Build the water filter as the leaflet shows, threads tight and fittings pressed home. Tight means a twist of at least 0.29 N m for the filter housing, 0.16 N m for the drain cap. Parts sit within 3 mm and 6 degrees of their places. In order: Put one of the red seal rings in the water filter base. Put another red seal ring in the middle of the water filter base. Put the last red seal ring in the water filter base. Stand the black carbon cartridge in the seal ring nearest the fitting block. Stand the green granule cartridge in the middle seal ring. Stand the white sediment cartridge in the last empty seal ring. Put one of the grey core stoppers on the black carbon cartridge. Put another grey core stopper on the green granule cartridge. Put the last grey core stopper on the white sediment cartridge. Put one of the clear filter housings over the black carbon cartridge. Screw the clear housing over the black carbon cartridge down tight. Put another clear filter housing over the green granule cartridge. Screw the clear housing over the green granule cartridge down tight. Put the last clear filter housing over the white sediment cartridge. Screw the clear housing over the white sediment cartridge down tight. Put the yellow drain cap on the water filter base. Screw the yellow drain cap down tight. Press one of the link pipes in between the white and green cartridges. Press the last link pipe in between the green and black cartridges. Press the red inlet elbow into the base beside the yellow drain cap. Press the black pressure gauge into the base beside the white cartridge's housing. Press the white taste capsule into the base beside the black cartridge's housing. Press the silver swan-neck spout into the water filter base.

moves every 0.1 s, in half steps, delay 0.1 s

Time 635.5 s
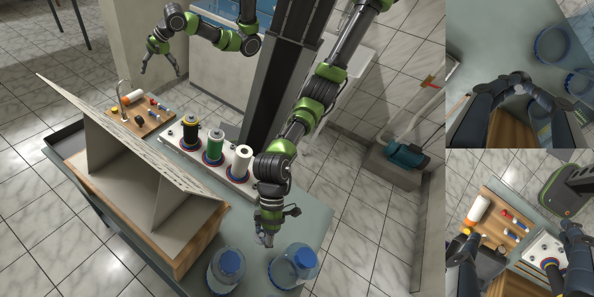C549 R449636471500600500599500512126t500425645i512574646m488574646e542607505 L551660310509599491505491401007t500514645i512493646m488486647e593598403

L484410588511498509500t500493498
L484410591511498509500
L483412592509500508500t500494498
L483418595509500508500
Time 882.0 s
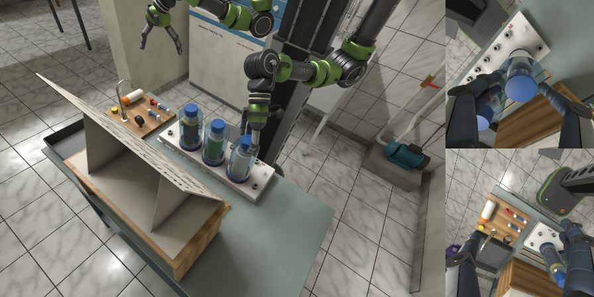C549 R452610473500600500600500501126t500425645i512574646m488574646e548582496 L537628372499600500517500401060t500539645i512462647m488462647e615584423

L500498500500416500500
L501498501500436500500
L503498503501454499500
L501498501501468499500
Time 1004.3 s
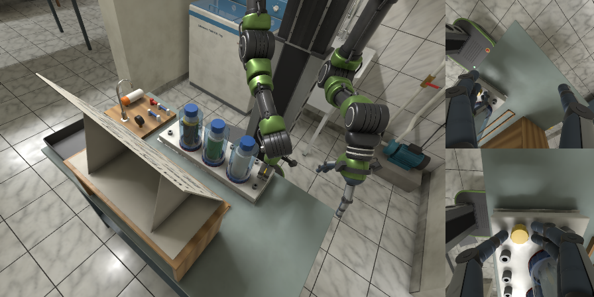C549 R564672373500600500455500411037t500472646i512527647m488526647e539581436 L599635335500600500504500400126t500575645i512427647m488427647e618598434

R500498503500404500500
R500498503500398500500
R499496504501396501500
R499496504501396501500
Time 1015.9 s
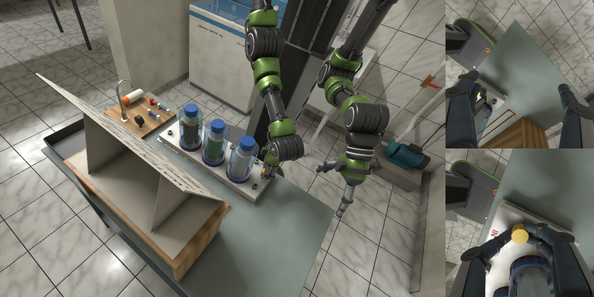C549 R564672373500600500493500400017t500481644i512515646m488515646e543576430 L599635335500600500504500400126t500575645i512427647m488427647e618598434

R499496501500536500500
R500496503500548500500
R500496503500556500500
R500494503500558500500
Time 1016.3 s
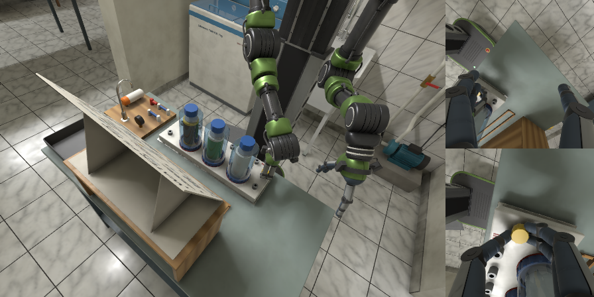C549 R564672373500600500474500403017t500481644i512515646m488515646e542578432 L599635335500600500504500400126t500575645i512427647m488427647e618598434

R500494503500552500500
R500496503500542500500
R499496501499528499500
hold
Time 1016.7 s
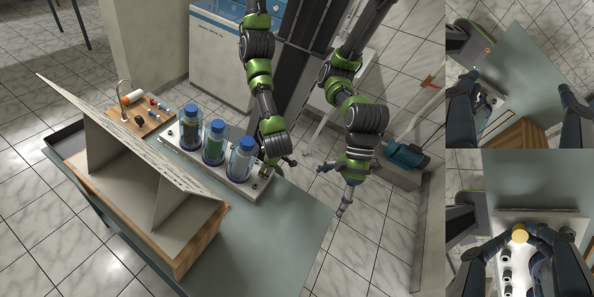C549 R564672373500600500450500414017t500481644i512516646m488515646e539581436 L599635335500600500504500400126t500575645i512427647m488427647e618598434

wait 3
Rt500511496i500491497m500491497
Rt500504499i500497499m500497499
Rt500499500i500501500m500501500
R500496503t500498500i500502500m500502500
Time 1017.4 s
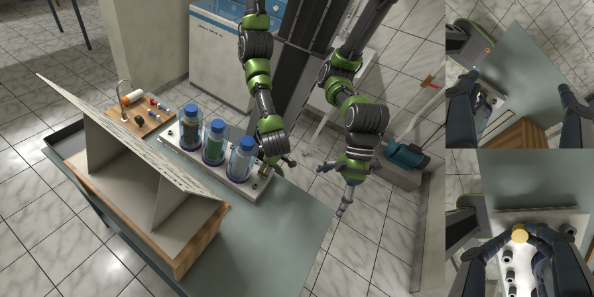C549 R564672373500600500446500416019t500480645i512516646m488516646e538582437 L599635335500600500504500400126t500575645i512427647m488427647e618598434

R500496503t500497500i500503500m500503500
Rt500497500i500504500m500504500
Rt500493500i500508500m500509500
Rt500495500
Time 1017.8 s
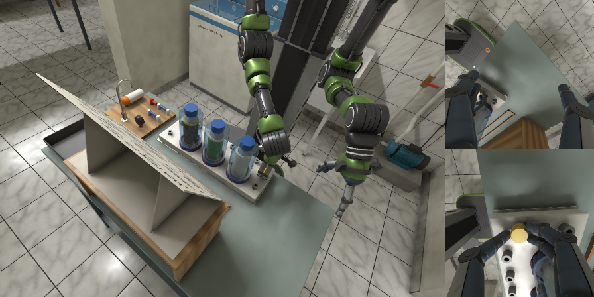C549 R564671373500600500446500416026t500476645i512520646m488519646e538582437 L599635335500600500504500400126t500575645i512427647m488427647e618598434

Rt500498500i500505500
Ri500503500
R500498503500498500500
R500498503500484500500
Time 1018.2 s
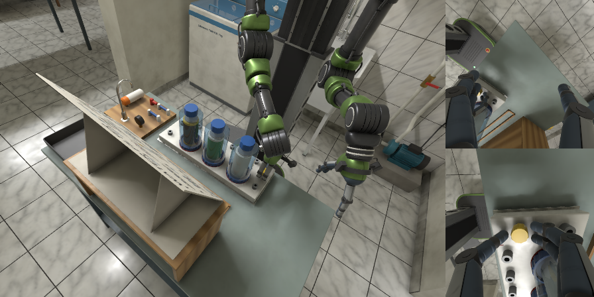C549 R564671373500600500446500416036t500473645i512526646m488526646e538582437 L599635335500600500504500400126t500575645i512427647m488427647e618598434

R500498503500466500500
R500500503500440500500
R499498501500420500500
R500498503500404500500
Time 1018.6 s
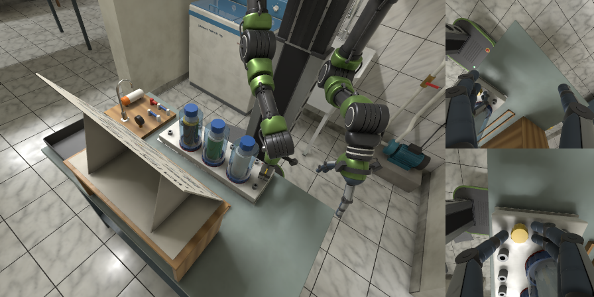C549 R564671373500600499464500407036t500473645i512526646m488526646e540581435 L599635335500600500504500400126t500575645i512427647m488427647e618598434

R500496503501398501500
R500498503501396501500
R499498504501394501500
R499498504500394500500
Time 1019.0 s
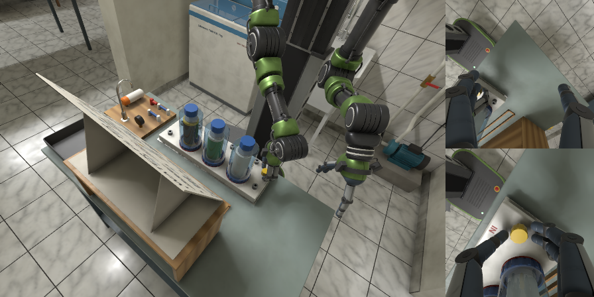C549 R564672373501600500517500401036t500473645i512526646m488526646e545575430 L599635335500600500504500400126t500575645i512427647m488427647e618598434

R500498506500396500500
R500496506499410501500
R500496506500428503500
R500496503500448503500
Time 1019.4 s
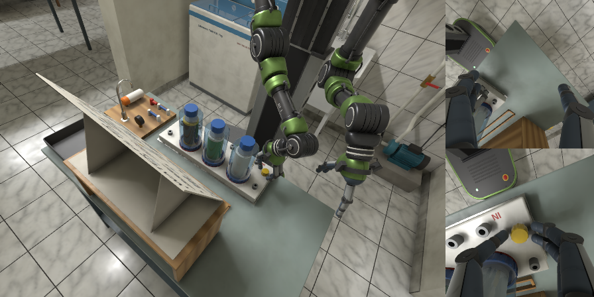C549 R564671373501600500565499424036t500473645i512526646m488526646e548577432 L599635335500600500504500400126t500575645i512427647m488427647e618598434

R500498503500462503500
hold
R500498503500488500500
R500498503
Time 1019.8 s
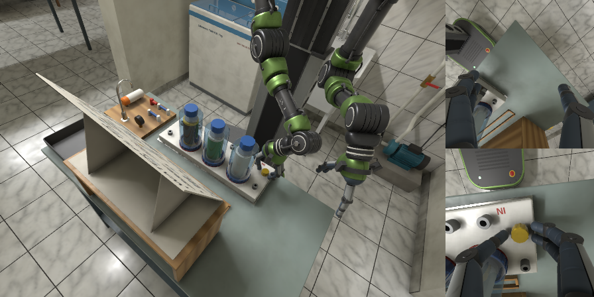C549 R564671373500600500579501439036t500473645i512526646m488526646e549578435 L599635335500600500504500400126t500575645i512427647m488427647e618598434

Rt500503500i500496500m500496500
Rt500504500i500495500
Rt500504500m500495500
Rt500504500i500495500m500496500
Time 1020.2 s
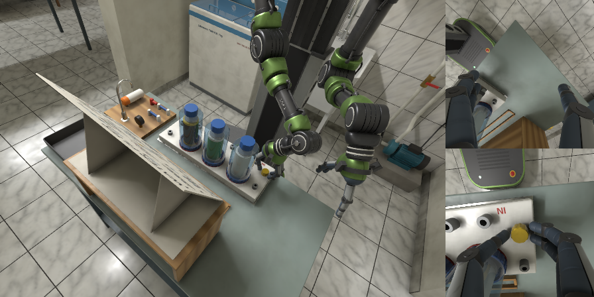C549 R564671373500600501580500440030t500476645i512523646m488523646e549579435 L599635335500600500504500400126t500575645i512427647m488427647e618598434

Rt500504500i500495500m500496500
Rt500504500i500495500m500496500
Rt500499500i500495500m500496500
Ri500495500m500496500
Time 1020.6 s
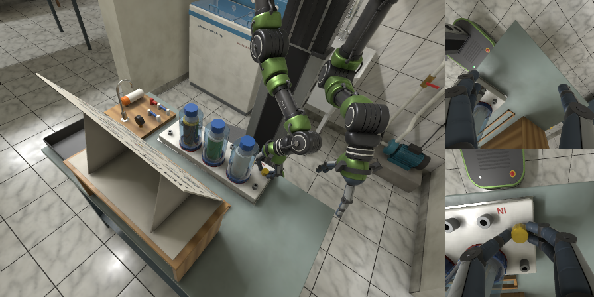C549 R564671373500600501580500440022t500479645i512518647m488519646e549579435 L599635335500600500504500400126t500575645i512427647m488427647e618598434

Ri500501500m500496500
R499500501500508500500i500501500m500495500
R499500501500516500500t500503499i500497499m500498499
R499500501499526499500t500508498i500492498m500495498
R499498504499534499500
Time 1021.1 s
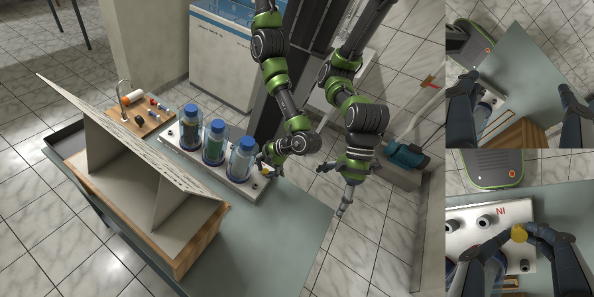C549 R564671373500600501578500438022t500478645i512518647m488516647e549578435 L599635335500600500504500400126t500575645i512427647m488427647e618598434

R499498504500548500500t500508498i500492498m500494498
R500498503500558500500t500509497i500491497m500492497
R500498503500558500500t500510497i500490497
R500498503500550500500t500511496i500490496m500491497
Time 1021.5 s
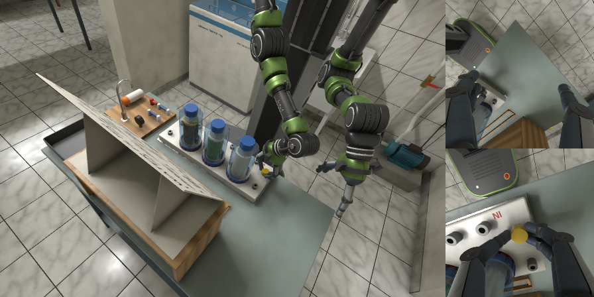C549 R564671373500600500562500422019t500480645i512516647m488515646e549576432 L599635335500600500504500400126t500575645i512427647m488427647e618598434

R497498503500534500500m500492497
hold
hold
Rt500512496i500489496m500491497
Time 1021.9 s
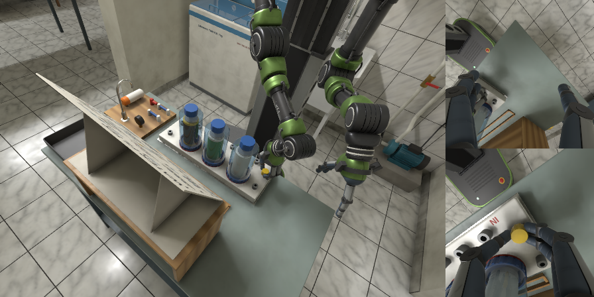C549 R564672373500600500543500410018t500480645i512515646m488515646e548575430 L599635335500600500504500400126t500575645i512427647m488427647e618598434

hold
hold
R500496503500510500500
R500496503500520500500t500514495i500488495m500490496
R500496503500536500500i500487495m500489496
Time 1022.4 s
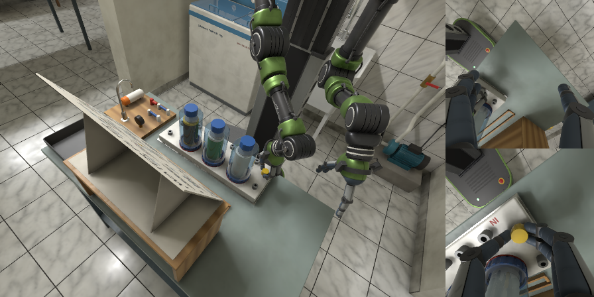C549 R564672373500600500542500409018t500480645i512515646m488515646e547575430 L599635335500600500504500400126t500575645i512427647m488427647e618598434

R500498503500548500500
R500496503500556500500
R500496503500558500500
R500496503500552500500t500515494i500487495
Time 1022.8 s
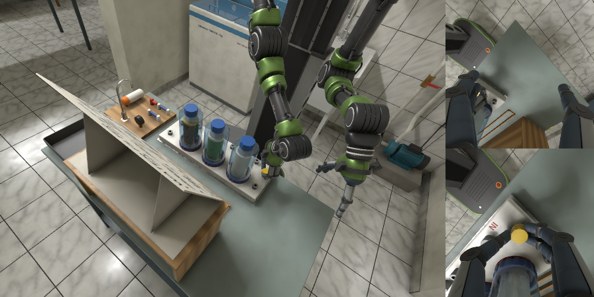C549 R564672373500600500520500402018t500480645i512515646m488515646e546575429 L599635335500600500504500400126t500575645i512427647m488427647e618598434

R500496503500542500500i500486495m500488496
R499496504500528500500
hold
hold
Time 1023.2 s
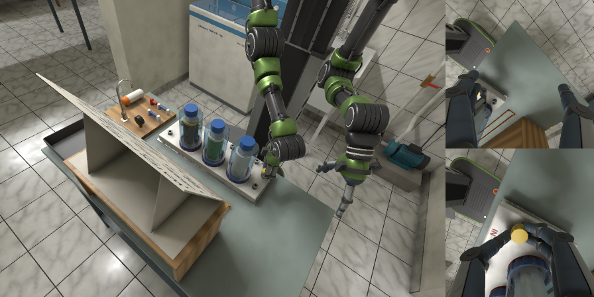C549 R564672373500600500496500400017t500480644i512515646m488515646e544576430 L599635335500600500504500400126t500575645i512427647m488427647e618598434

hold
R500498503
hold
hold
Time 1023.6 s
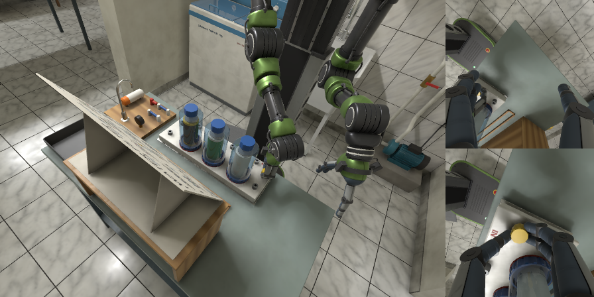C549 R564672373500600500493500400017t500480644i512515646m488515646e543577431 L599635335500600500504500400126t500575645i512427647m488427647e618598434

hold
R500496503500510500500
R500496503500520500500
R500496503500536500500
R499496504500548500500
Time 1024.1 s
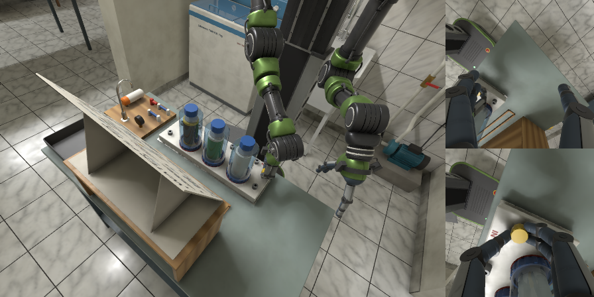C549 R564672373500600500489500401017t500480644i512515646m488515646e543577431 L599635335500600500504500400126t500575645i512427647m488427647e618598434

R499498504501556499500
R497498503501560499500
R500498503500554500500
R500496503500544500500
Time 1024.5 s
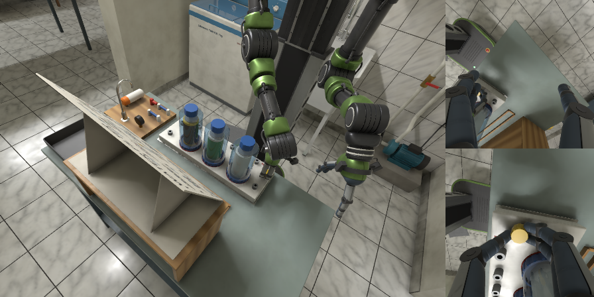C549 R564672373500600500463500407017t500480644i512515646m488515646e540579434 L599635335500600500504500400126t500575645i512427647m488427647e618598434

hold
R499498504499516499500
hold
hold
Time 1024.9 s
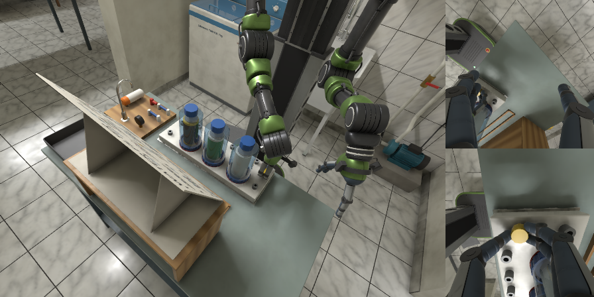C549 R564671373500600500447500415018t500480644i512515647m488515647e539582436 L599635335500600500504500400126t500575645i512427647m488427647e618598434

hold
hold
R500498503501506499500
R500496503501510499500t500517494i500485494m500486495
R500496503500516500500m500486494
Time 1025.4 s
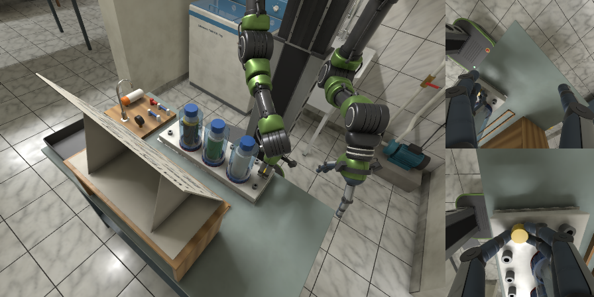C549 R564672373500600499446500416018t500480644i512515647m488515647e539582437 L599635335500600500504500400126t500575645i512427647m488427647e618598434

R500496503500520500500
R500496503500522500500t500517493
R500496503500518500500
R500498503500514500500
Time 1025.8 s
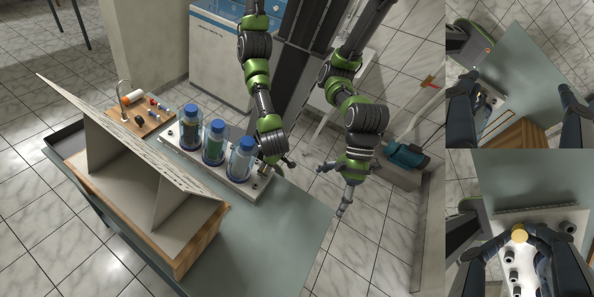C549 R564671373500600500439500421018t500480645i512515647m488515646e538583438 L599635335500600500504500400126t500575645i512427647m488427647e618598434

hold
hold
hold
hold
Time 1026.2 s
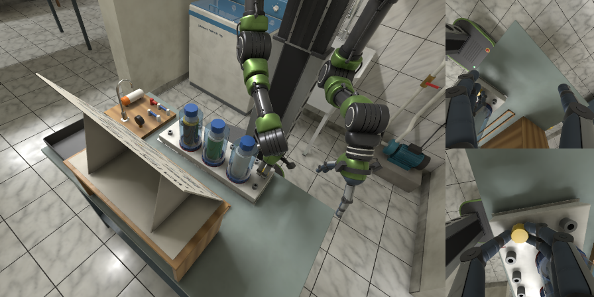C549 R564671373500600500435500424018t500480645i512515647m488515646e538584439 L599635335500600500504500400126t500575645i512427647m488427647e618598434

Rt500509497i500492497m500493497
Rt500500501i500499500m500499500
Rt500499500i500501500m500501500
R497498503t500498500i500503500m500502500
Rt500497499i500504499m500503499
Rt500494500i500509500m500508500
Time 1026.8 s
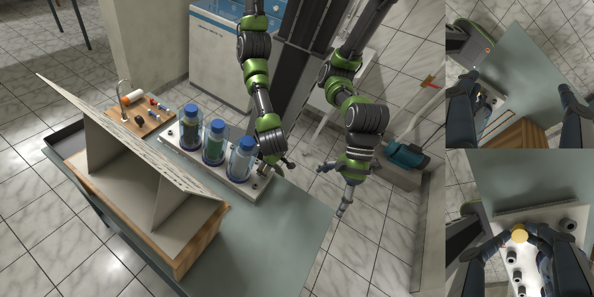C549 R564671373500600500435500424023t500477645i512518647m488518647e537584439 L599635335500600500504500400126t500575645i512427647m488427647e618598434

R500498503t500494500i500507500
Rt500498500
Rt500501500m500502500
hold
hold
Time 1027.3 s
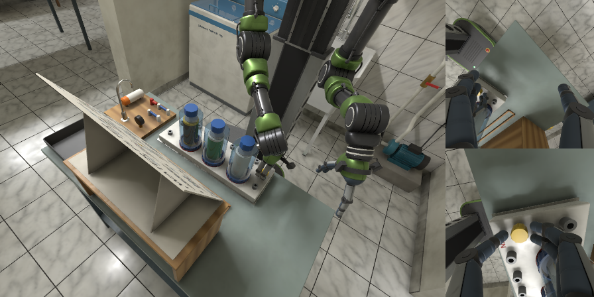C549 R564671373500600500434500425035t500473645i512525647m488525647e537584439 L599635335500600500504500400126t500575645i512427647m488427647e618598434

hold
hold
R497500503
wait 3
R500498503
R500488503e501486496 L500488503e500488500
R500472503e501470496 L500472503e500472500
R500454503e500454497 L500452503e499456499
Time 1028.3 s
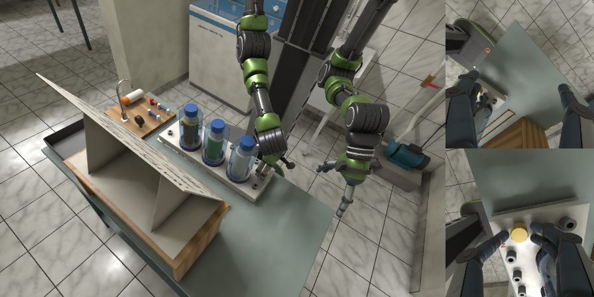C549 R564671373500600500434500425034t500474645i512525647m488525647e537584439 L599634335500600500504500400126t500575645i512427647m488427647e618598434

R500444503e500446497 L499442504e500446497
R500444503e500440497 L499442504e499444499
R500454503e501450496 L497454503e500452500
L499472501
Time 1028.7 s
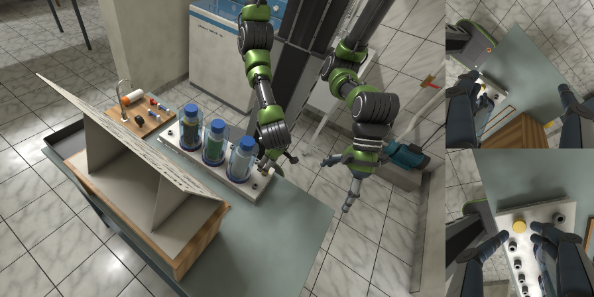C549 R564663373500600500434500425034t500474645i512525647m488525647e537576439 L599626335500600500504500400126t500575645i512427647m488427647e618591434

hold
hold
L500496503
hold
hold
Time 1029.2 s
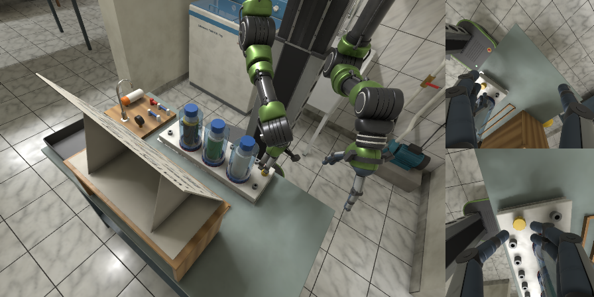C549 R564660373500600500434500424034t500474645i512525647m488525647e537572439 L599623334500600500504500400126t500575645i512427647m488427647e618587434

R504496514499498501500
R507496525497496506500
R511496550495494509500
R511496572492492515500
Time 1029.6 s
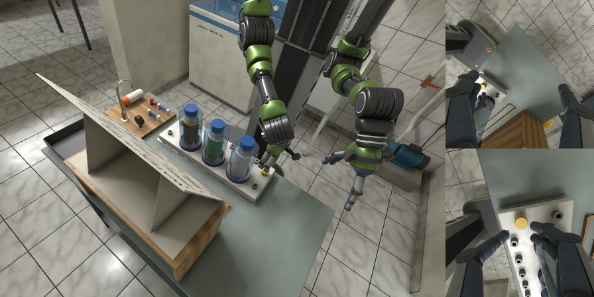C549 R564660375499600499435499424034t500474645i512525647m488525647e538573441 L599623335500600500504500400126t500575645i512427647m488427647e618587434

R499496594490490518500
R481494607488490516500
R456496611488490516500
R435496608489492512500i500499500m500499500
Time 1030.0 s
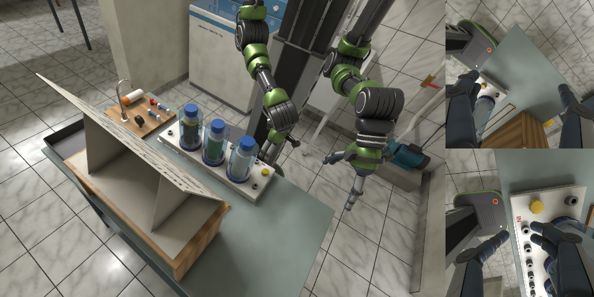C549 R564660389490599493440489421034t500474645i512525647m488525647e537581457 L599623335500600500504500400126t500575645i512427647m488427647e618587434

R417498601491494510500m500499500
R407498594492496509500m500499500
R401500589493498507500m500501500
R397500587495498506500m500501500
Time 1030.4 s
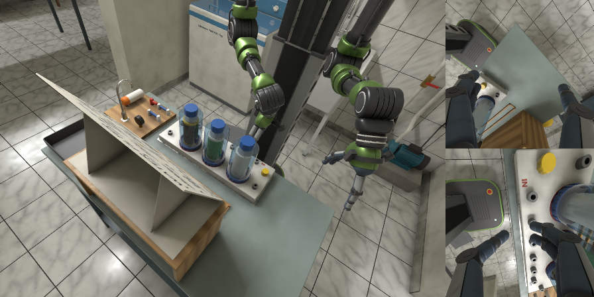C549 R551659404485598488443482420033t500474645i512524647m488524647e531587477 L599623335500600500504500400126t500575645i512427647m488427647e618587434

R394500582495498506500
R394500579495498506500
R392500578495500506500
R391500576495500506500
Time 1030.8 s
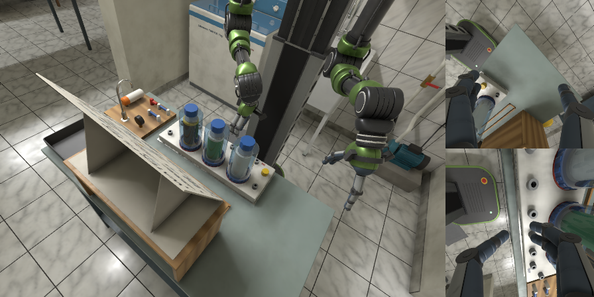C549 R534659416483597485445478420034t500474645i512524647m488525647e527588494 L599623335500600500504500400126t500575645i512427647m488427647e618587434

R389500575495500506500
R388502574495500506500
R386502572495502506500
R388504571m500499500
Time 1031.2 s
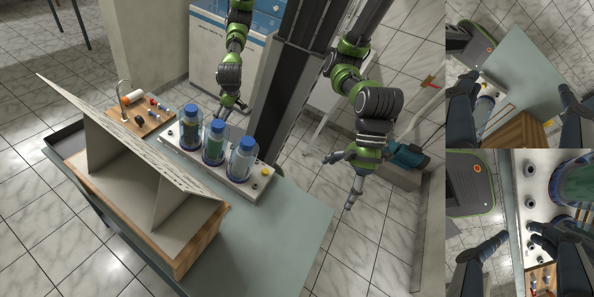C549 R517660428482597482445474420034t500474645i512524647m488525647e530586507 L599623335500600500504500400126t500575645i512427647m488427647e618587434

R387502568495502506500t500501501
R386502567495502506500
R384502565495502506500
R383504567495502506500
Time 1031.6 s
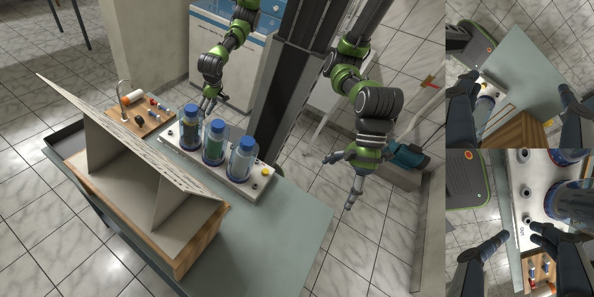C549 R499660438480596479445471422033t500475646i512524647m488524647e538585512 L599623335500600500504500400126t500575645i512427647m488427647e618587434

R383506567495502506500
R383508567495502506500
R383512564495502506500
R384516563493502505500
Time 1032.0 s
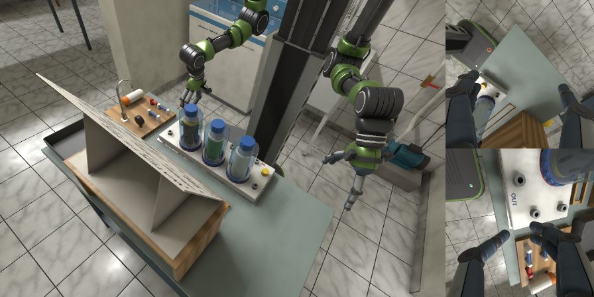C549 R481661448478594476445467423032t500475646i512524647m488524647e545585507 L599623335500600500504500400126t500575645i512427647m488427647e618587434

R391518558492502506500
R402520552492500506500
R416522543493500505500
R428524532492500503500
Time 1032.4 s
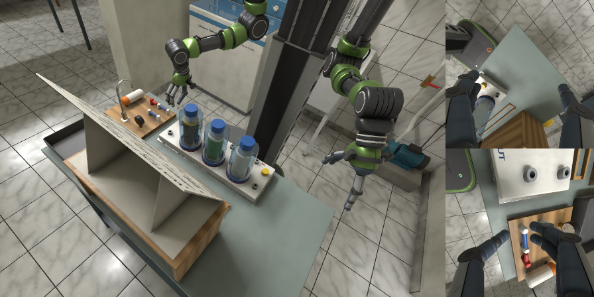C549 R464664456476593471445463425032t500475646i512524647m488524647e544586498 L599623335500600500504500400126t500575645i512427647m488427647e618587434

R442526523493500502500
R451528515493498502500
R464528508
R476528503496500502500
